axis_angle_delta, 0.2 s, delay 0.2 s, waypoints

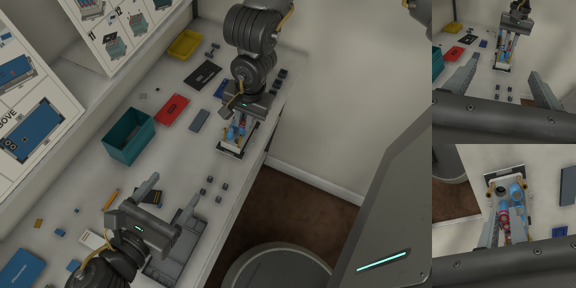R 416 -212 942, 0 0 -100, 99 13 0, 17. L 420 60 1037, 9 -97 -20, -100 -10 0, 82. Base. Camera 239 205 1585, 27 -43 -86, -83 -56 2

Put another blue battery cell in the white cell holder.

right position: 0.0 0.1 -0.2; rotation: -0.76 0.65 0.03 0.3; gripper: 0.9
left position: 0.0 0.0 0.1; rotation: -0.97 -0.13 0.20 0.6
base: 0.0 0.0 0.1
